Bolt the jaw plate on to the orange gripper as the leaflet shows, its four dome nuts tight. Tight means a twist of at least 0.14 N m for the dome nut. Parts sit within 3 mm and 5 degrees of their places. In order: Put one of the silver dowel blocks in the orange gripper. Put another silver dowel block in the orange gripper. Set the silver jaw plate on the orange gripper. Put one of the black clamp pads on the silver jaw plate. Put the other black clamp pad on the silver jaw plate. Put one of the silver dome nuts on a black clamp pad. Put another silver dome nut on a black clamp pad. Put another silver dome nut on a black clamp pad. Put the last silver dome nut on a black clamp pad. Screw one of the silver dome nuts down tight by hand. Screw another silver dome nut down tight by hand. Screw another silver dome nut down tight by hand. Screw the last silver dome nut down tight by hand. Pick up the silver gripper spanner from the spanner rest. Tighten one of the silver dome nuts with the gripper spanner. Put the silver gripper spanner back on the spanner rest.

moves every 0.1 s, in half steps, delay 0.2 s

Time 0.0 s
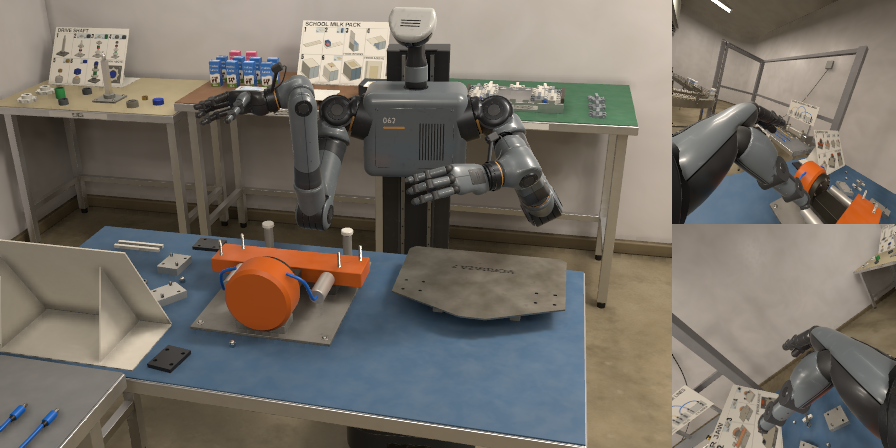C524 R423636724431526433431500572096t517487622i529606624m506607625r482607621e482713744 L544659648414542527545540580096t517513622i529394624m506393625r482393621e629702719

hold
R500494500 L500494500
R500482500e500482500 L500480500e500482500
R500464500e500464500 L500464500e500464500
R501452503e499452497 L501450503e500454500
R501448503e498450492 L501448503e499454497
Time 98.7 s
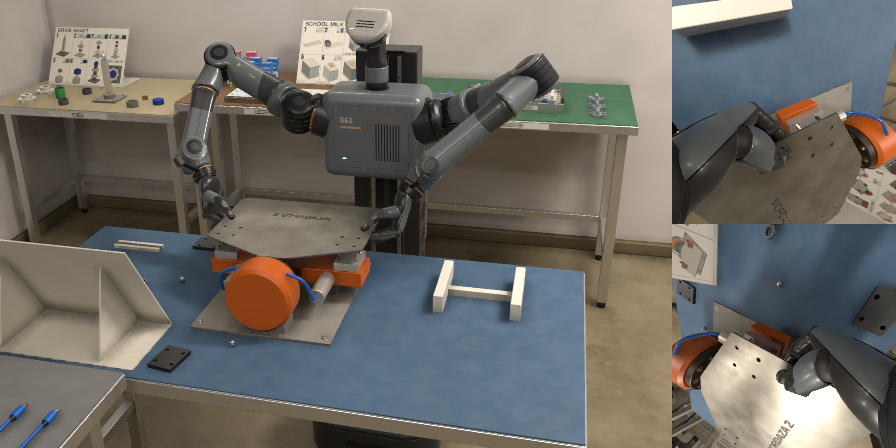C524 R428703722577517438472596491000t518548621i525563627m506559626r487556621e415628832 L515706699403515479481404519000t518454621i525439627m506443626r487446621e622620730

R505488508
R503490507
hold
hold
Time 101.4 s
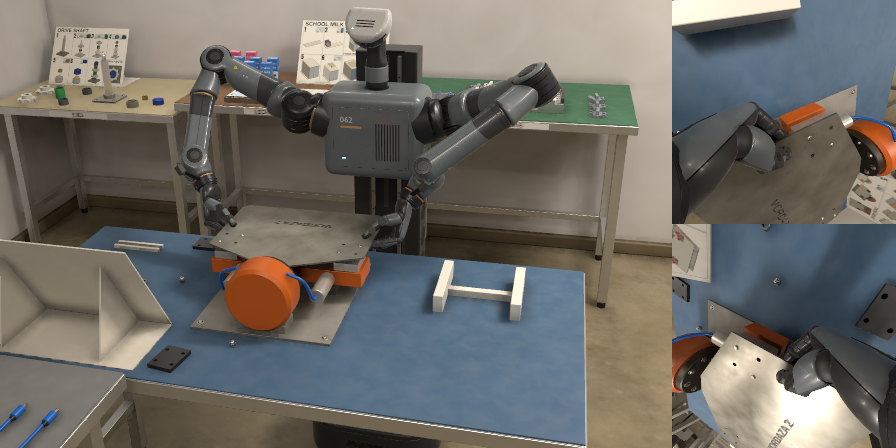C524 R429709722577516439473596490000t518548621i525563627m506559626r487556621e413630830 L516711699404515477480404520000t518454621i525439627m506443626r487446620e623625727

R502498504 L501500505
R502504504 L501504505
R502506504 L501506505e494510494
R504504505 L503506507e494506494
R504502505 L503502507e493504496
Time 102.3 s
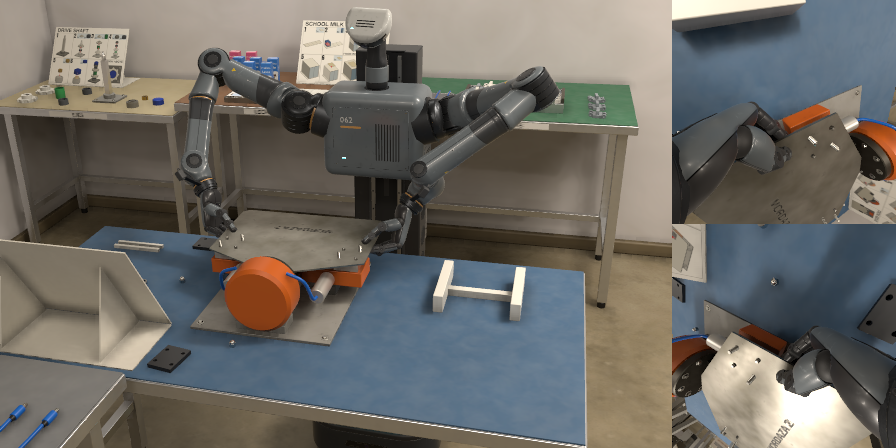C524 R429712722577515438473596490000t518547621i525563627m506559626r487556621e412632828 L516715699404515477480404520000t518454621i525439627m506443626r487446620e621627725

R504496505
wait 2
R504498505 L502498504
R504500505 L502500504
R504504505 L502502504
R504504505 L501504505
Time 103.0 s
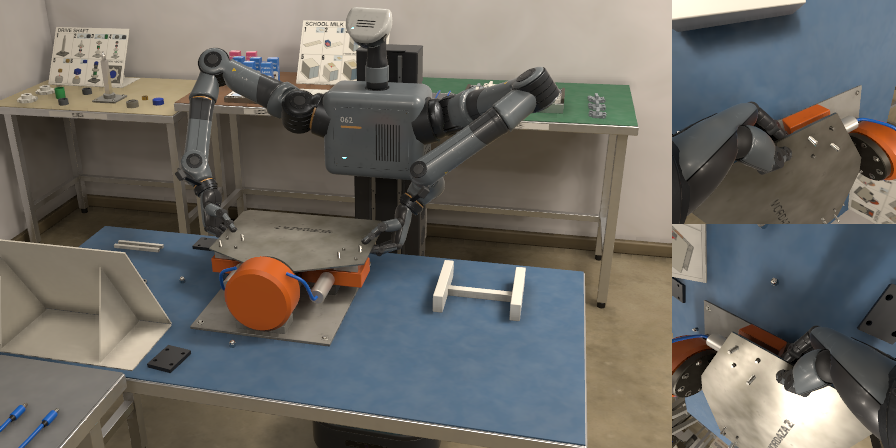C524 R429712722577515438473596489000t518547621i525562627m506559626r487556621e412632828 L516715699404515477481404520000t518455621i525439627m506443626r487446620e621627725

R504504505
hold
Ri498476491m500490496r500499500 Li498524490m500510495r500501500
hold
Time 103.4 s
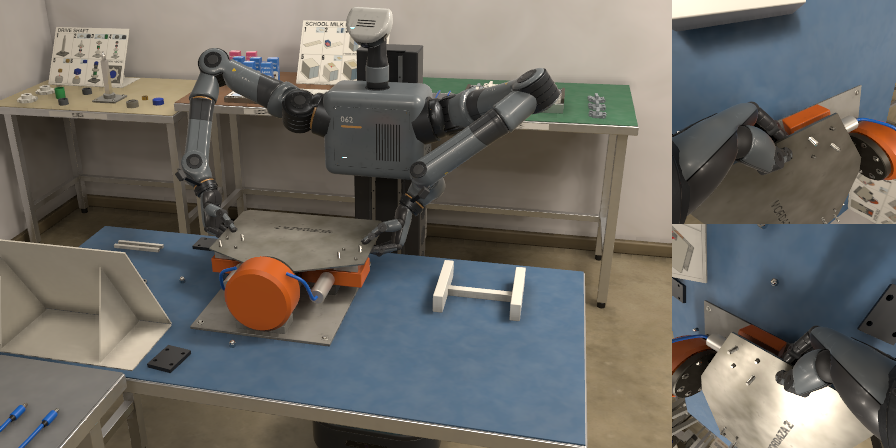C524 R429713722577515438472595489000t518546621i525561627m506557625r487554620e411632828 L516716699404514477481404521000t518456621i525440627m506444625r487447620e621628724

hold
Rt501511495i499488496m500495498 L501504505t501488495i499512496m500505498e498498499
R504496505t500501500i500500499m500500499r500500499 L501500505t499500500i500501500m500501500r500500499e496494500
R505494503t500499500i500501500m500501500r500501500 L501498505t500501500i500499500m500499500r500499500e497494501
R500496504t500498500i500501500m500501499r500502500 L505498503t500501500i500499500m500499500r500498500e502498504
R477498512t500497500m500501499r500502500 L528502496t500502500i500499499m500499499r500498500e519494519
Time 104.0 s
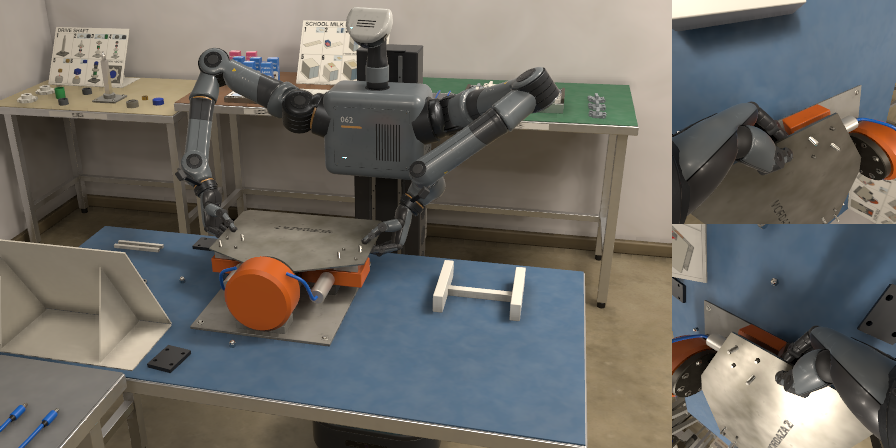C524 R429712722577515438472596489000t519546621i525564627m506560626r487556620e411632828 L516715699404514477481404521000t518457622i525438627m506443626r487446620e621627724

R453496516t500497500i500500499m500501499r500502499 L553502490t500503500i500499499m500498499r500497500e528484535
R447484517t499489501i501507499m500506499r499508500 L566496488t499511501i501493498m500492499r499491500e527472544
R451472515t499483502i501511498m500512499r499508500 L564490487t499517501i501490498m500488499e510456546
R455466512t499482502i501508498m500511498r499513500 L561486484t499516501m500489499r499488501
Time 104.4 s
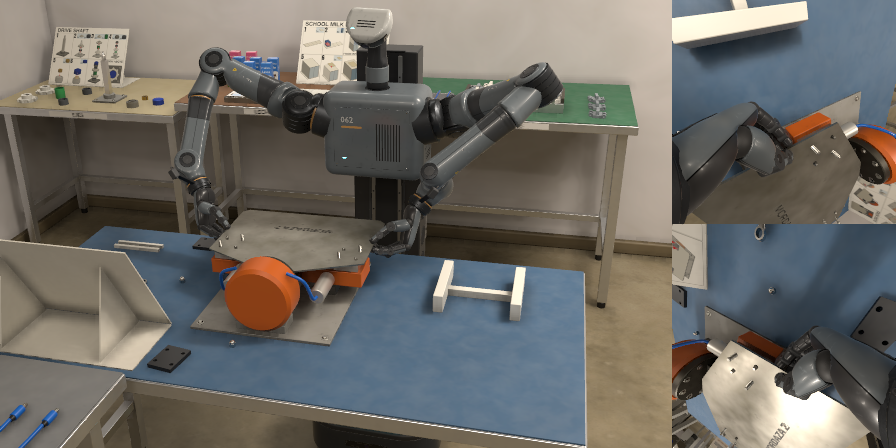C524 R423711724577515439473596489006t519542622i525567627m506563626r486559620e412632829 L523715698404514477481404521005t518460622i525436626m506440625r487443620e624625728

R467460508t499488501i500502498m500506499r499509500 L563478482i500496500r499490501
R482450503i500498499m500500499r500505500 L567466482t500505501
R495444501i500498500m500498500 L570458482
R499454502t500498500r500499500 L569456483e465442565
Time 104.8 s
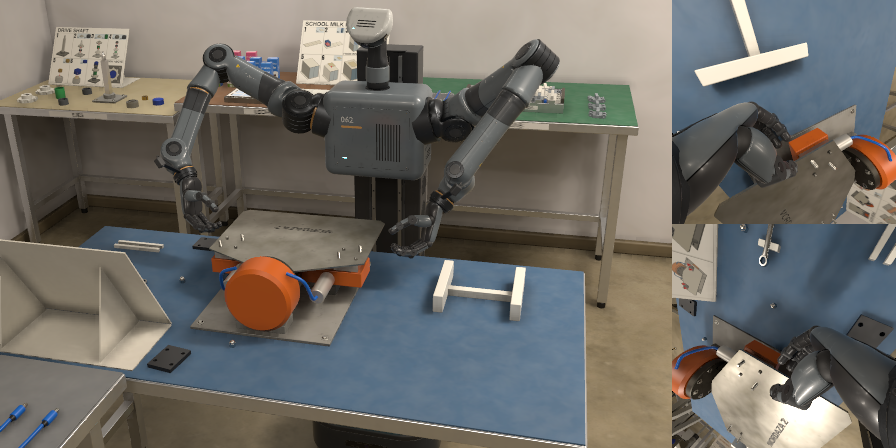C524 R415703726577515439472595489034t517524624i526574624m506574624r485573621e414630832 L536711694404514478481404521033t517477623i526427625m506428624r485430621e623614738

R500468500t500499500i500499500 L564458483i500501500e496470565
R500484500m500499500 L548470487e511490551
L531482491e512498531
Le505500515
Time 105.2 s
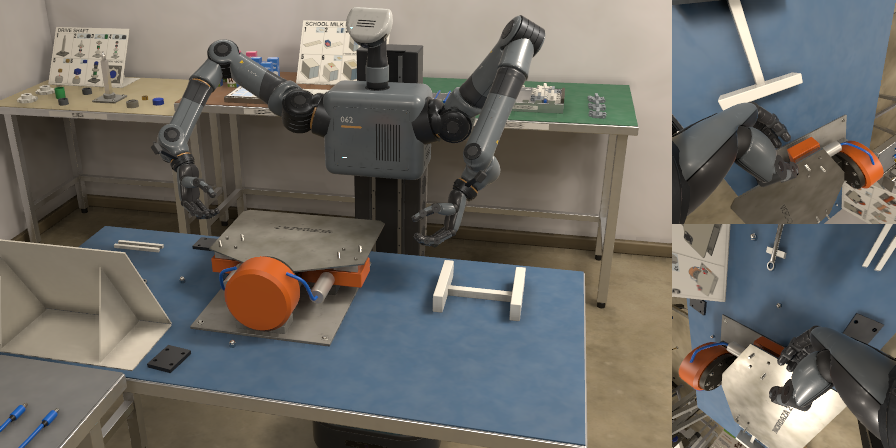C524 R414695726577515439472596489034t517522624i526572625m506573624r485572621e417627834 L550702691404514477481404521034t517478624i526428625m506428624r485428621e617601752

L504498498
hold
hold
hold
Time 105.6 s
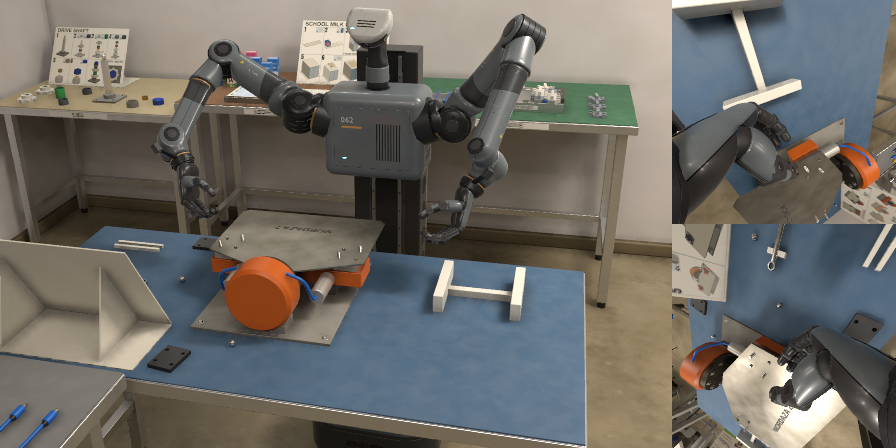C524 R414694726577515439472596489034t517522624i526572624m506572624r485572621e417627834 L552700690404514477481404521034t517478624i526428625m506428624r485428621e619601756

hold
R499502497
R498504496
R498502496
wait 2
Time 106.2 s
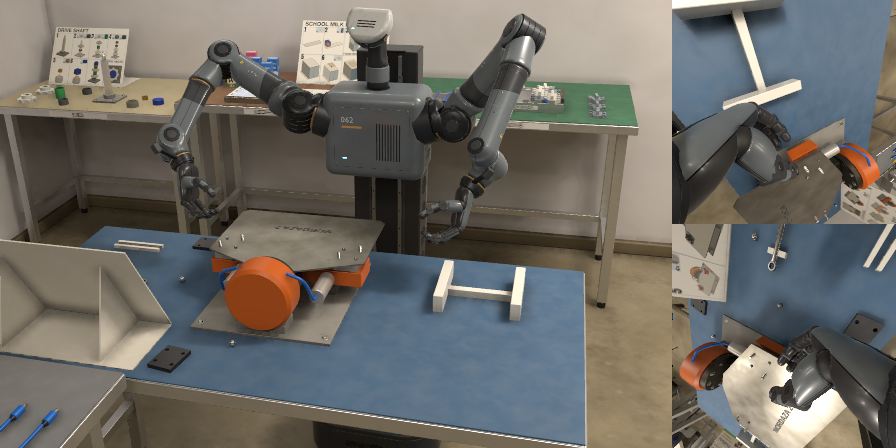C524 R414695726578515439472596489034t517522624i526572624m506572624r485572621e417627834 L553700690404514477481404521034t517478624i526428625m506428624r485428621e619601756

hold
Rt500497500i500503501m500501500
Rt500488502i501511502m500509502r501491496
Rt500477501i502523501m500521502r502477482
Rt500471498i502525499m500527501r502471463
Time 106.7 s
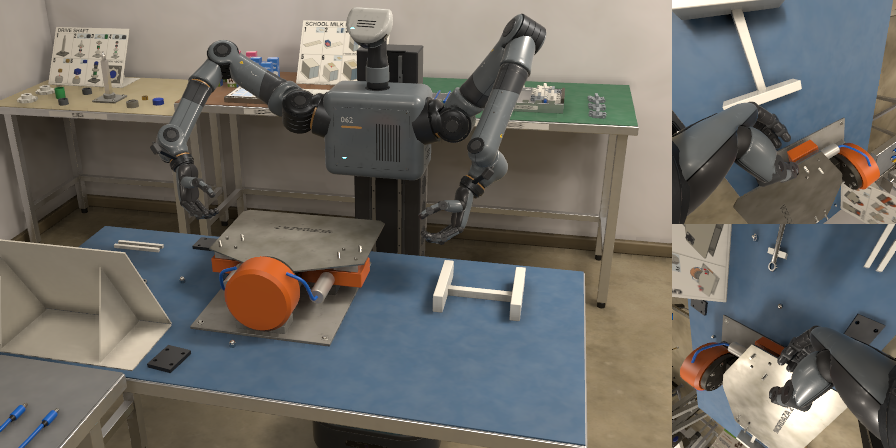C524 R414695726577515439472596489037t517520624i526574625m506573624r485572621e417628834 L553700690404514477481404521034t517478624i526428625m506428624r485428621e619601756

Rt500477497i502521497m500525499r501479454
Rm500515498r500491470
hold
Rr500500495
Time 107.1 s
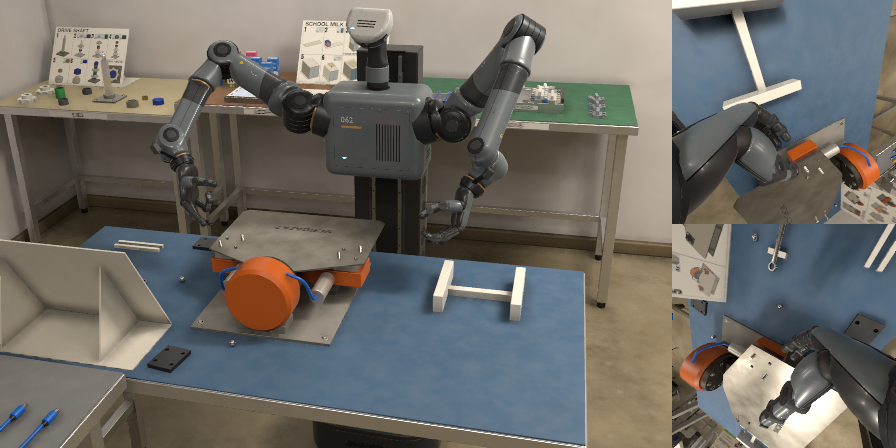C524 R414695726577515439472596489096t517489623i529603624m506603626r487540576e417628834 L553700690404514477481404521034t517478624i526428625m506428624r485428621e619601756

Ri500501500r500501496
hold
R501500498
R500498496498502499500
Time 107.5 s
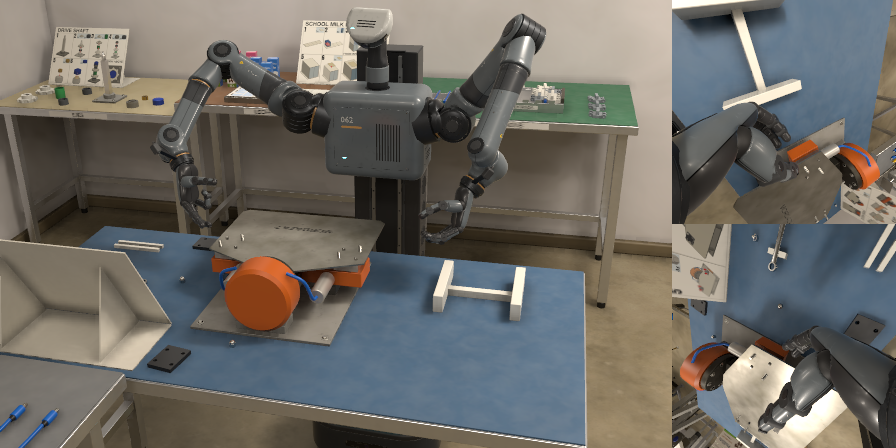C524 R414695726577515439472596489096t517487622i529606624m506607625r487540567e417628834 L553700690404514477481404521034t517478624i526428625m506428624r485428621e619601756

R500494488495506497500
R499490483493512496500
R497488477492516493500e501494498
R493486473489520491500e502492497
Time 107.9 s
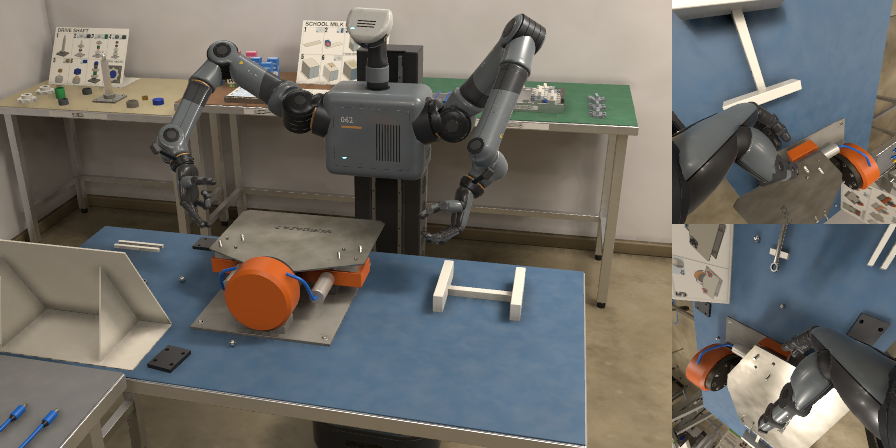C524 R414694724576513436473596488096t517487622i529605624m506607625r487540567e417628834 L553700690404514477481404521034t517478624i526428625m506428624r485428621e619601756

R490488470489524491500e501494498
R484490472490530489500e503496499
R479494473493534489500e503494499
R473504479496538488500e504494498
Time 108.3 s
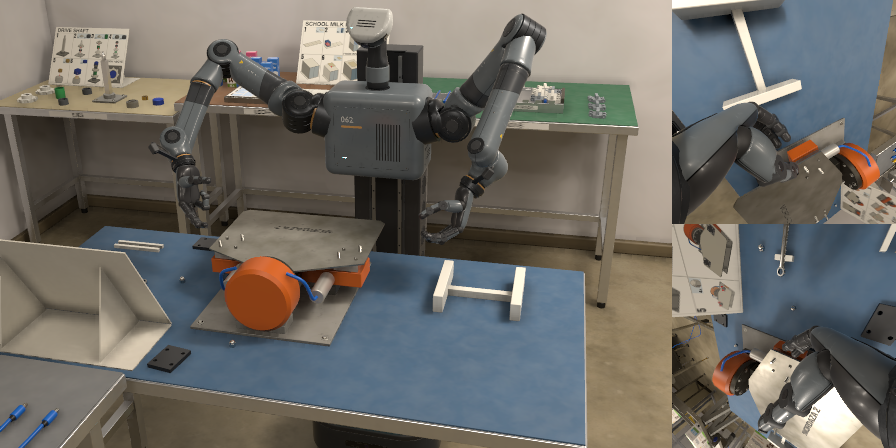C524 R412691718565503424478596484096t517487622i529605624m506607625r487540567e417627833 L553700690404514477481404521034t517478624i526428625m506428624r485428621e619601756

R465514484501544487500e502492497
R462530493508548486500e502492497
R460544504516550486500e500492496
R458560519524552487500e500494493
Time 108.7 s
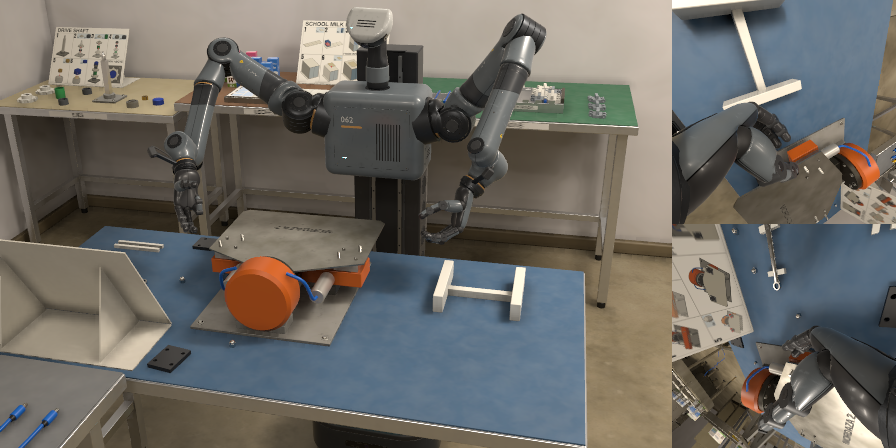C524 R404692713541496409483598488096t517487622i529605624m506607625r487540567e417626833 L553700690404514477481404521034t517478624i526428625m506428624r485428621e619601756

R458574531532552489500e498496492
R462582540540552492500e493500484
R468580549548548494500e490502482
R473568549553540497500e485506479
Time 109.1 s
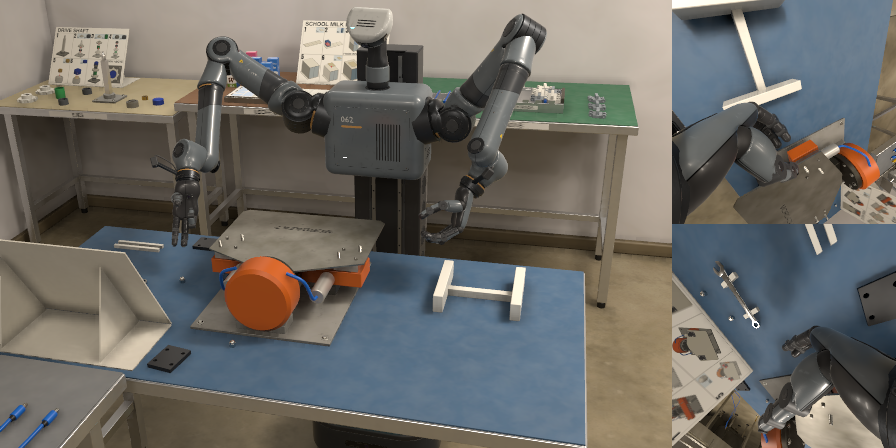C524 R394707717505512401493599512096t517487622i529605624m506607625r487540567e417624831 L553700690404514477481404521034t517478624i526428625m506428624r485428621e619601756

R478554548555534498500e482510475
R486538543553528497500e481514474
R491524539550524498500e481518474
R500510535549520497500e480520471
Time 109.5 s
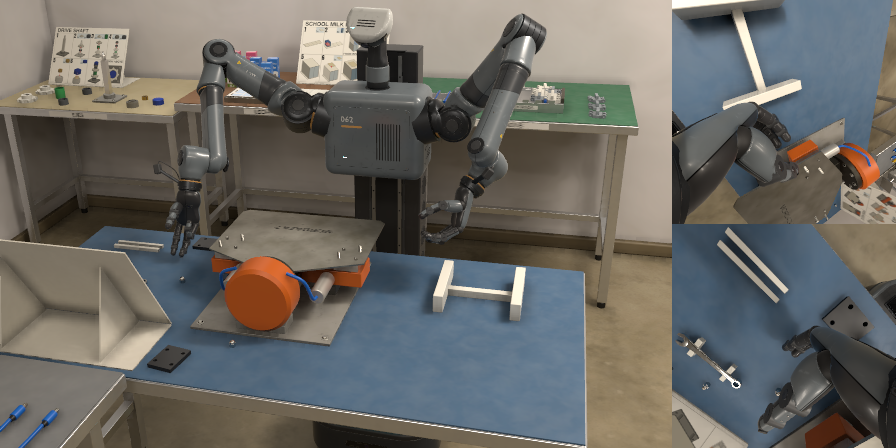C524 R388722728479548415504588548096t517487622i529605624m506607625r487540567e414625827 L553700690404514477481404521034t517478624i526428625m506428624r485428621e619601756

R509500536551516493500e480522476
R519490535547512491500e481522474
R527484533547508489500e482522475
R531478533543506487500
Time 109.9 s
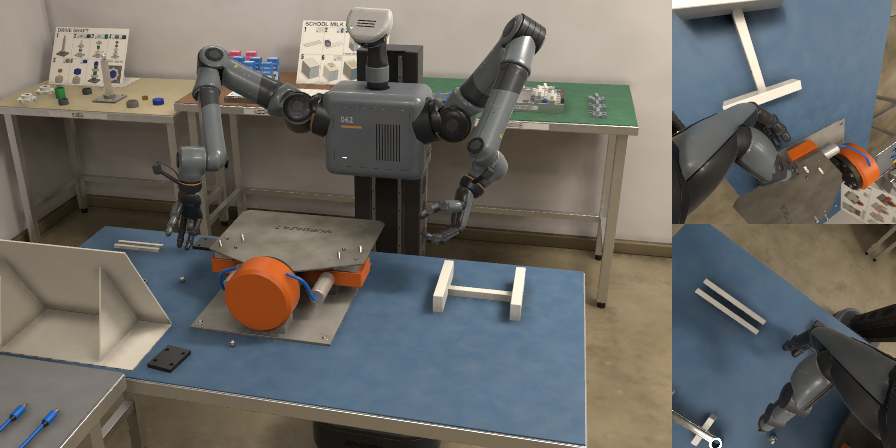C524 R388725737472575440516565575096t517487622i529605624m506607625r487540567e410629822 L553700690404514477481404521034t517478624i526428625m506428624r485428621e619601756

R533476534543504484500
R534472532538502483500
R533472530536502482500
R530472528534500483500
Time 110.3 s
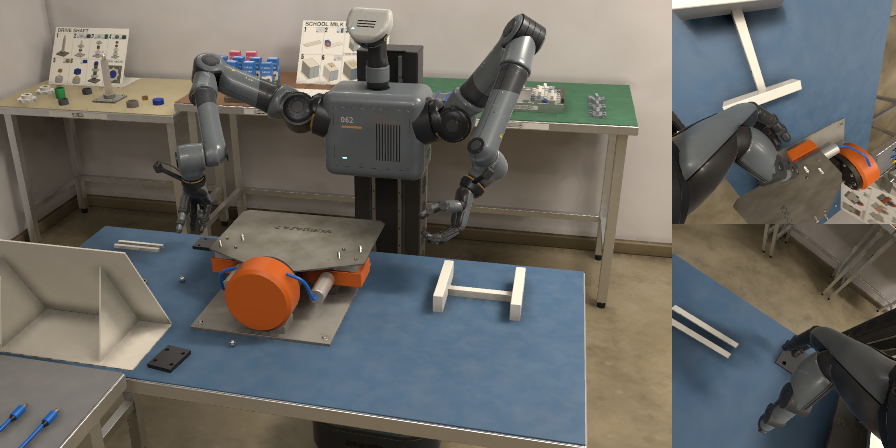C524 R396721746480593468524536590096t517487622i529605624m506607625r487540567e407633818 L553700690404514477481404521034t517478624i526428625m506428624r485428621e619601756

R525472524528498484500
R521474522525498485500
R517478518522500487500
R513482513516500489500
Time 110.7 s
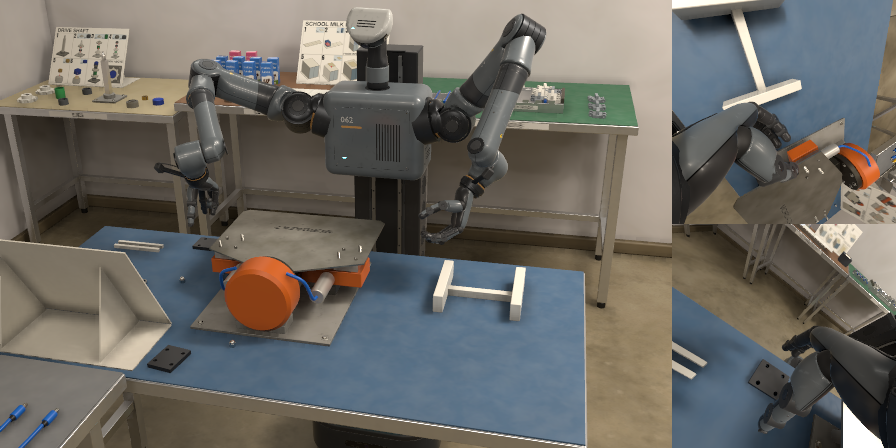C524 R403716753493599490527512596096t517487622i529605624m506607625r487540567e405636815 L553700690404514477481404521034t517478624i526428625m506428624r485428621e619601756

R508486510511498493500
R506492506508498495500
hold
hold
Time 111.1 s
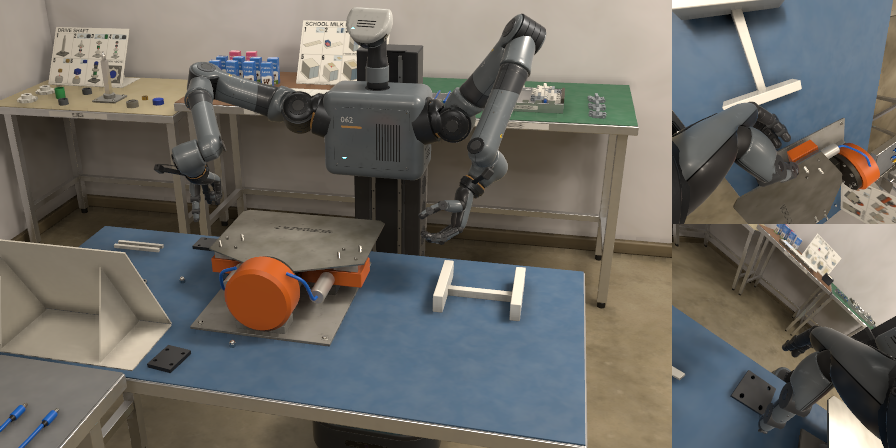C524 R406712756500600501526499597096t517487622i529605624m506607625r487540567e404638813 L553700690404514477481404521034t517478624i526428625m506428624r485428621e619601756

hold
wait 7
R499516502t500510502i500497501m500497500
R501536503t500512502i499491501m500491500
R502554501i499489500m500488500
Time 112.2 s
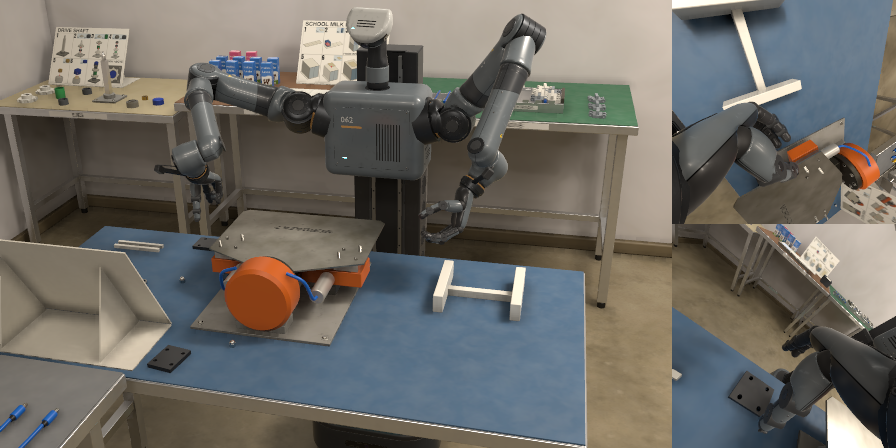C524 R406712756500600502526498597096t517487622i529605624m506607625r487540567e404638813 L553700690404514477481404521034t517478624i526428625m506428624r485428621e619601756

R500562500t500506500i500495499m500490500
R500552500i500498499m500495500
R500532500t500503500i500499500
R502516501t500501500m500499500
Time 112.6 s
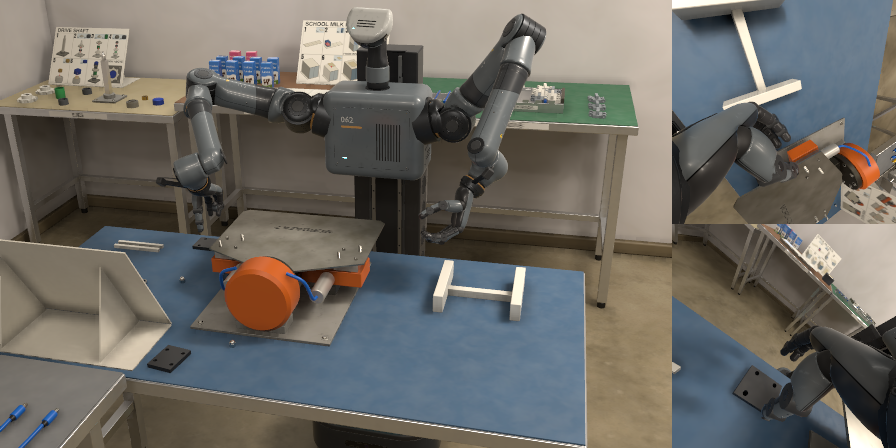C524 R406723756501600502526498597078t517499624i528594625m506595625r487540567e403643811 L553700690404514477481404521034t517478624i526428625m506428624r485428621e619601756

R502504501
hold
hold
hold
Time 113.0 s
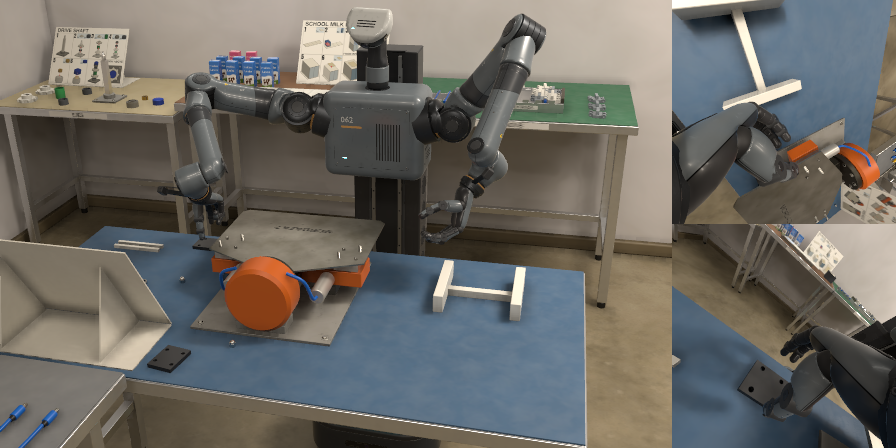C524 R407727756501600502526498596075t517502623i528593625m506593625r487540567e402645810 L553700690404514477481404521034t517478624i526428625m506428624r485428621e619601756

R500510500500502500500
R502522501500504500500
R502532501500504500500
R502538501
R502538501
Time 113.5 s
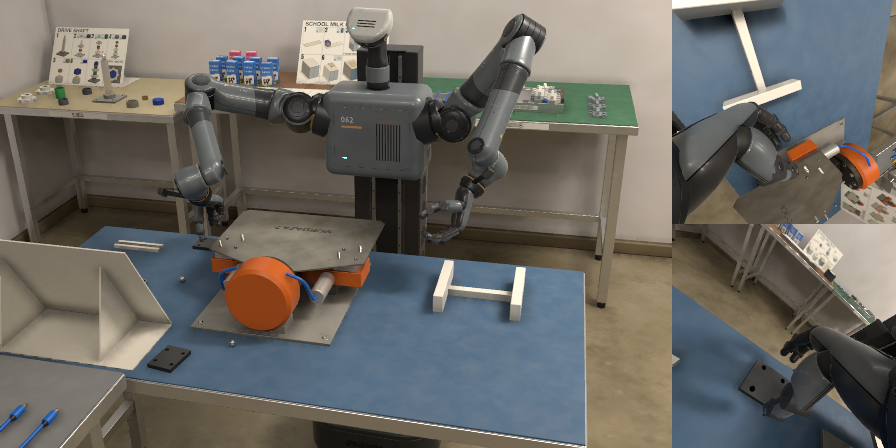C524 R407729756501600502528498596075t517501623i528593625m506593625r487540567e402646809 L553700690404514477481404521034t517478624i526428625m506428624r485428621e619601756

R502532501
R500522500
R500514500
R500510500t500499500
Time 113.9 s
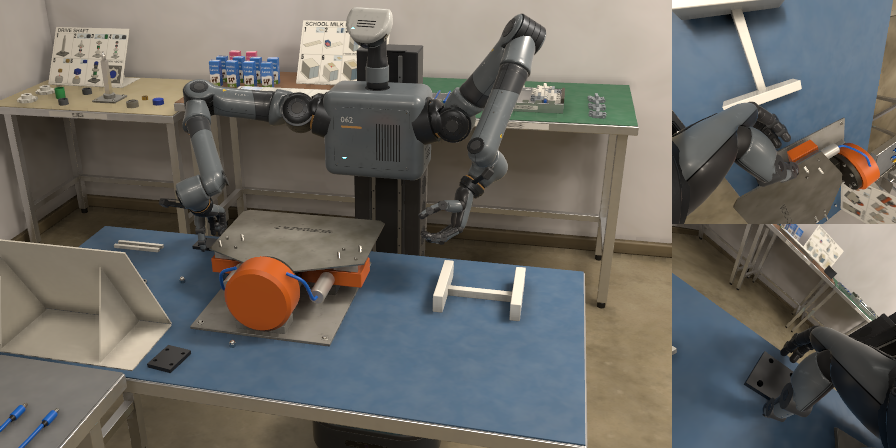C524 R407737756501600502528498596075t517501623i528593625m506593625r487540567e401650808 L553700690404514477481404521034t517478624i526428625m506428624r485428621e619601756

hold
hold
hold
hold
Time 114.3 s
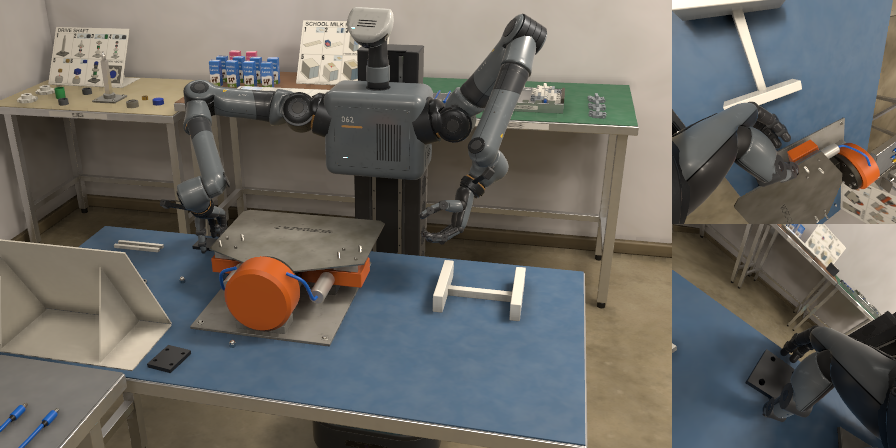C524 R407738756500600500529500596074t517502623i528593625m506593625r487540567e401650808 L553700690404514477481404521034t517478624i526428625m506428624r485428621e619601756

R500506500t500505500i499494500m500495500
Rt500506500
R500504500i499495500m500495500
Rt500507500i499495500m500495500
Ri499495500m500495500
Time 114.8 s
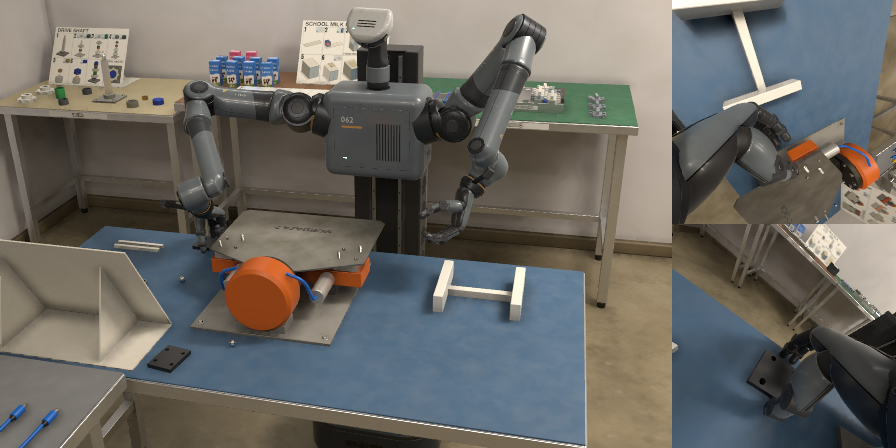C524 R407738756500600500528500596068t517503623i527587625m506589625r487540567e401650808 L553700690404514477481404521034t517478624i526428625m506428624r485428621e619601756

Ri500495500m500495500
Rt500507500i500499500m500495500
Ri500501500m500495500
Rt500507501m500495500
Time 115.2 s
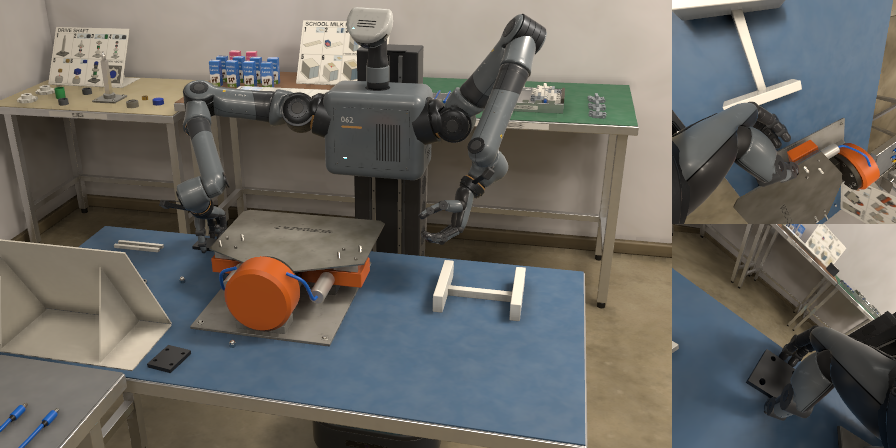C524 R407738756500600500528500596061t517505623i527582625m506583625r487540567e401650808 L553700690404514477481404521034t517478624i526428625m506428624r485428621e619601756

Rt500507501m500501500
Ri500497500m500498499
Rt501517500i499493500m500494499r500500497
Rt501525497i499489499m500489497
Rt502528497i499490499m500489498r500500497
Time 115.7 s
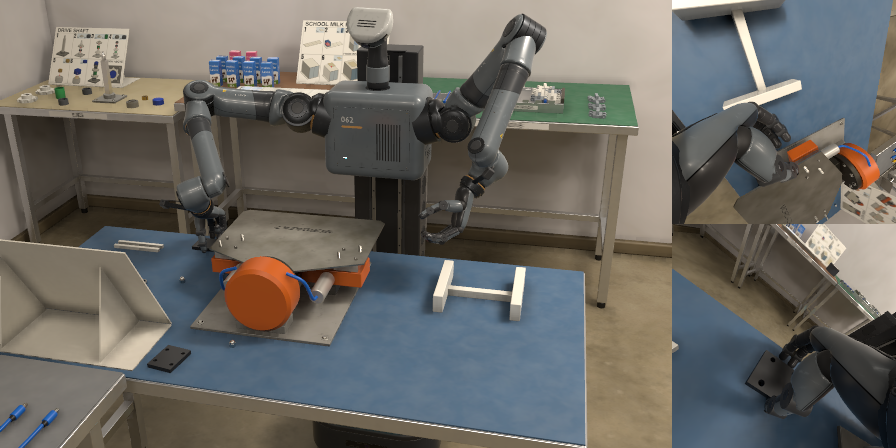C524 R407738756500600500528500596059t517506624i527583625m506581625r487540567e401650808 L553700690404514477481404521034t517478624i526428625m506428624r485428621e619601756

Ri499490499m500488497r500500497
Rt502528496r500500497
Ri499490499r500500497
Rm500488497r500500497
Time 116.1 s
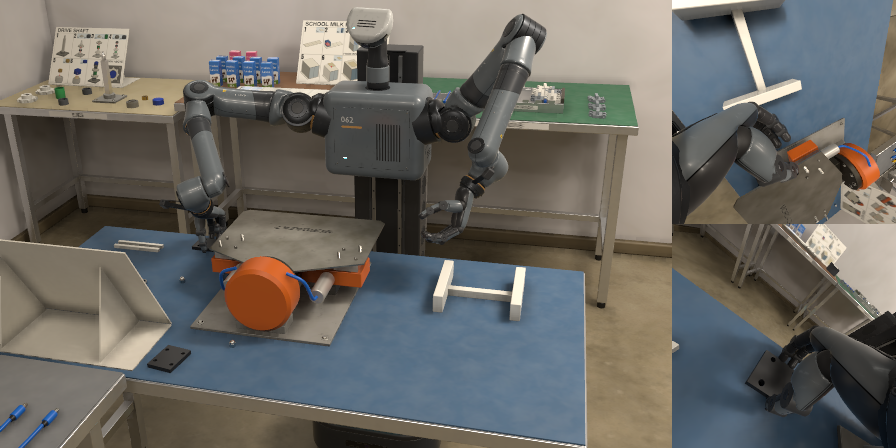C524 R407738755500600500528500596055t517508624i526579625m506579624r487540563e401650808 L553700690404514477481404521034t517478624i526428625m506428624r485428621e619601756

R502500504
R502492504504502498500r500501497
R501474498503508499500
R502456492500514500500
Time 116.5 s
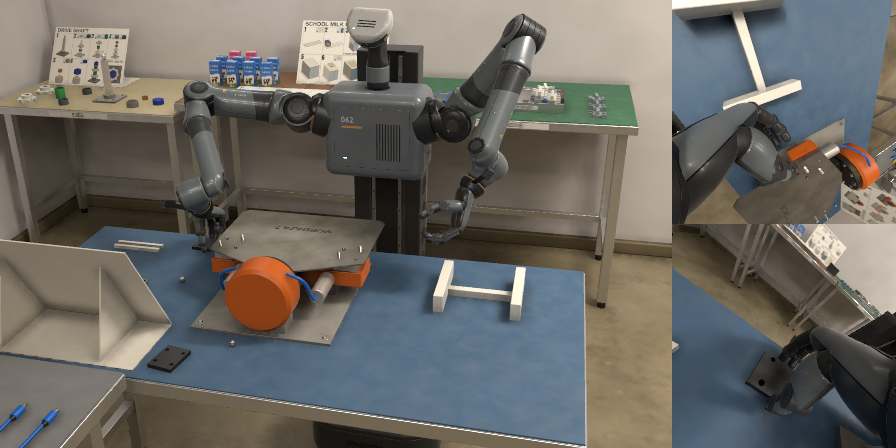C524 R407738756500600500528500596054t517508624i527579625m506579624r487540559e401650808 L553700690404514477481404521034t517478624i526428625m506428624r485428621e619601756

R508440484499524502500t502526496m500487497r500501499
R511430478499534502500
R509426473499538502500
R509428473499540502500
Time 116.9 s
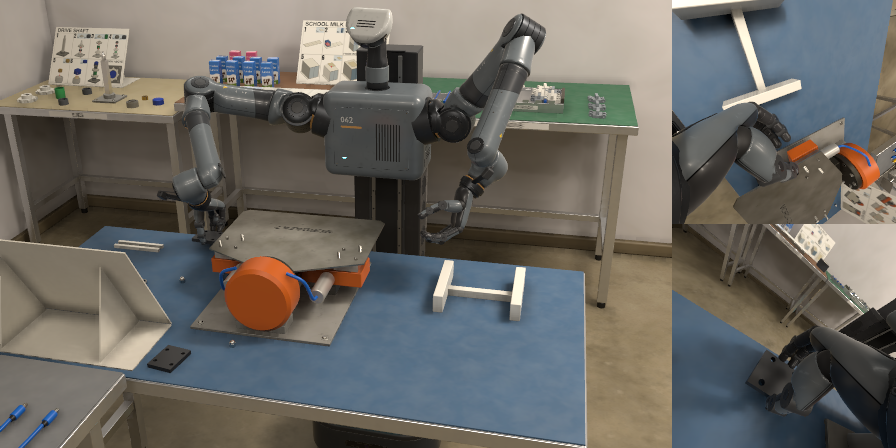C524 R408729754500600501539499592054t517509624i527580625m506579624r487541557e402646809 L552700690404514477481404521034t517478624i526428625m506428624r485428621e619601756

R512428472499540502500
R512426472497538501500
R512428472496538502500
R512434472496538502500
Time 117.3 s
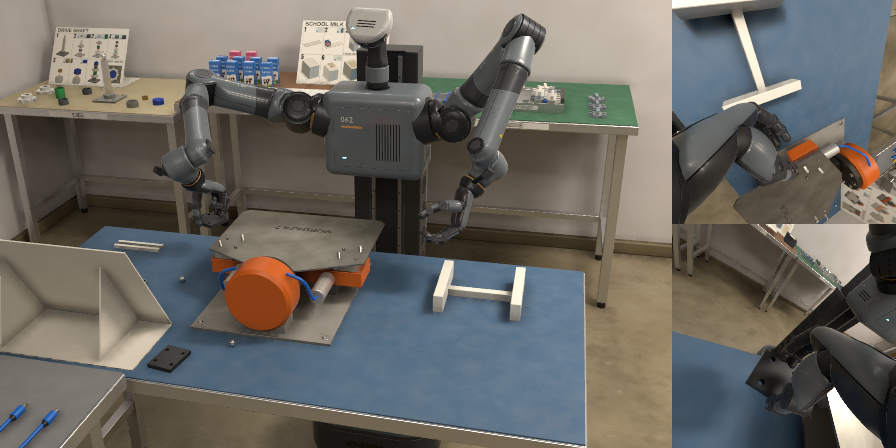C524 R410714749499600500563501577054t517509623i527580625m506579624r487542557e403641810 L552700690404514477481404521034t517478624i526428625m506428624r485428621e619601756

R516442465496538502500
R519454458495538501500
R521468450493538503500
R526480446492536502500
